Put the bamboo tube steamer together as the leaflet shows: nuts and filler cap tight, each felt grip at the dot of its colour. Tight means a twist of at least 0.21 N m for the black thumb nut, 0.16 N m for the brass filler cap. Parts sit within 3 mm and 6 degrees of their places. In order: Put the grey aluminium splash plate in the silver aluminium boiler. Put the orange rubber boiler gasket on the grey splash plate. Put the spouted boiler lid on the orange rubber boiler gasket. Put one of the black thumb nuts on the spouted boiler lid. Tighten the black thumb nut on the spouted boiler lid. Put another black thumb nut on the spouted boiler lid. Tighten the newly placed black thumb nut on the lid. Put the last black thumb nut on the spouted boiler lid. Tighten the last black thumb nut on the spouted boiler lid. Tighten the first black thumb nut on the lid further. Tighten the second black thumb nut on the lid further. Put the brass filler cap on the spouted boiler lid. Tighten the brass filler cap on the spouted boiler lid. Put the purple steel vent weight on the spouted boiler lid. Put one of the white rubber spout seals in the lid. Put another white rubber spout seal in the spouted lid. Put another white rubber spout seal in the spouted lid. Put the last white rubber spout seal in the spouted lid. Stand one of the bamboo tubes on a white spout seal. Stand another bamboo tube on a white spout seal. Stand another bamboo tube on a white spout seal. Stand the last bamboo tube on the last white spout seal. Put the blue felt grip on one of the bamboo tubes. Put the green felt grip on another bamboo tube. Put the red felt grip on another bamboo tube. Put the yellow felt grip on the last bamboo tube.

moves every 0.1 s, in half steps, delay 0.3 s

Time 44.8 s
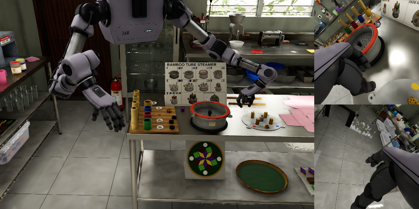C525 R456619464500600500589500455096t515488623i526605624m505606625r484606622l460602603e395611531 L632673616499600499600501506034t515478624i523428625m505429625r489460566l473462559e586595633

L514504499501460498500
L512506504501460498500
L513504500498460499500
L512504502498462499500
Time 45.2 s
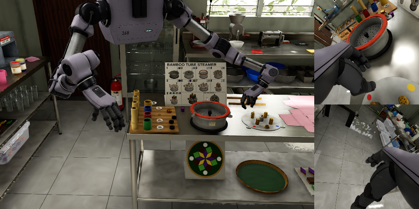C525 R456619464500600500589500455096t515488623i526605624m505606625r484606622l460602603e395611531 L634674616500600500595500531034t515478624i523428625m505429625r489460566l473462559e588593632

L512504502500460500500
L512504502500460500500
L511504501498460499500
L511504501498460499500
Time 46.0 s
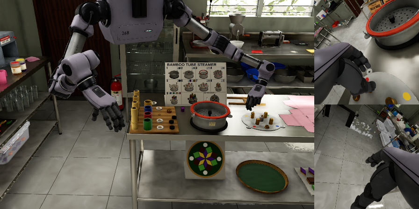C525 R456619465500600500589500455096t515488623i526605624m505606625r484606622l460602603e395611531 L640676617500600500560500580034t515478624i523428625m505429625r489460566l473462559e588590644

L509506500498460499500
L510504498500460500500
L511504501500460500500
L510504503498462499500
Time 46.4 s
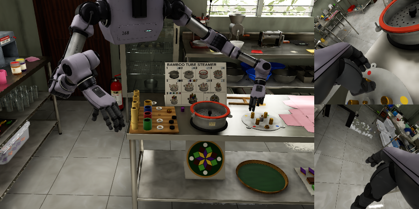C525 R456619464500600500589500455096t515488623i526605624m505606625r484606622l460602603e395611531 L642677617500600500535500594034t515478624i523428625m505429625r489460566l473462559e586588653

L511506501499460497500
L509506500500460500500
L507504499500460500500
L509502500498462499500
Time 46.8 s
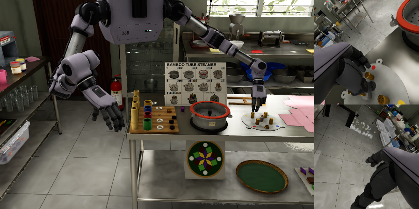C525 R456619465500600500589500455096t515488623i526605624m505606625r484606622l460602603e395611531 L644678617500600500507500600034t515478624i523428625m505429625r489460566l473462559e584586660

L510504503499460497500
L511504501501460498500
L509504500500460500500
L509504500500462500500
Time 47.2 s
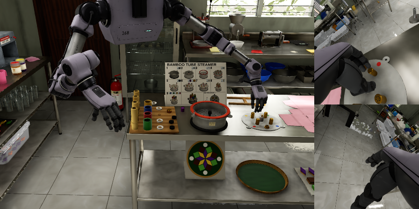C525 R456619464500600500589500455096t515488623i526605624m505606625r484606622l460602603e395611531 L646679617500600500478500597034t515478624i523428625m505429625r489460566l473462559e583583666

L510506503500460500500
L509504500500460500500
L509506500500460500500
L512504499499460497500
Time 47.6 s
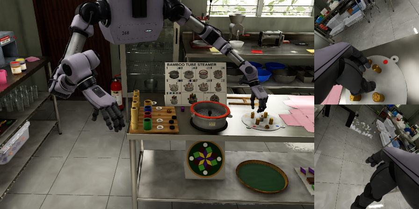C525 R456619464500600500589500455096t515488623i526605624m505606625r484606622l460602603e395611531 L648680617500600500454499589034t515478624i523428625m505429625r489460566l473462559e581583669

L511506501499460497500
L509506500501460498500
L511506501500460500500
L511506501500458500500
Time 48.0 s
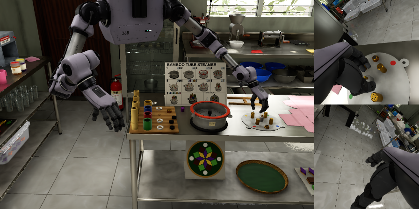C525 R456619464500600500589500455096t515488623i526605624m505606625r484606622l460602603e395611531 L650681617500600500428500570034t515478624i523428625m505429625r489460566l473462559e574589671

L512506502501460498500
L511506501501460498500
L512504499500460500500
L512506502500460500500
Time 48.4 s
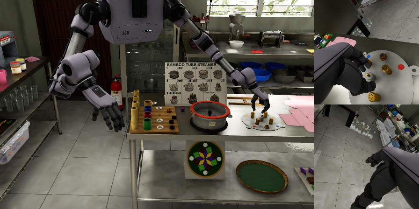C525 R456619465500600500589500455096t515488623i526605624m505606625r484606622l460602603e395611531 L652682618499600500413499549034t515478624i523428625m505429625r489460566l473462559e571593669

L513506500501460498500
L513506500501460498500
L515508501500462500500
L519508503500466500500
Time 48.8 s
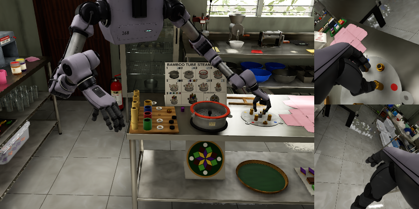C525 R456619464500600500589500455096t515488623i526605624m505606625r484606622l460602603e395611531 L654683618499600500403499522034t515478624i523428625m505429625r489460566l473462559e569599665

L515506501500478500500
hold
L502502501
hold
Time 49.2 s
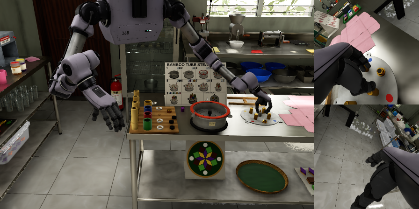C525 R456619464500600500589500455096t515488623i526605624m505606625r484606622l460602603e395611531 L658684618500600500400499495034t515478624i523428625m505429625r489460566l473462559e568604657

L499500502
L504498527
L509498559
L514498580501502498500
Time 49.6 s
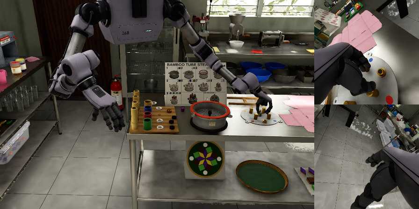C525 R456619464500600500589500455096t515488623i526605624m505606625r484606622l460602603e395611531 L658685618500600500400500495034t515478624i523428625m505429625r489460566l473462559e568604656

L513498575
L508498549
hold
L499500502
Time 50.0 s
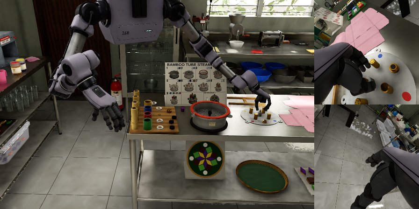C525 R456619465500600500589500455096t515488623i526605624m505606625r484606622l460602603e395611531 L660684632500600500400500496034t515478624i523428625m505429625r489460566l473462559e570599664

hold
L500502500
L503516499
L503536499
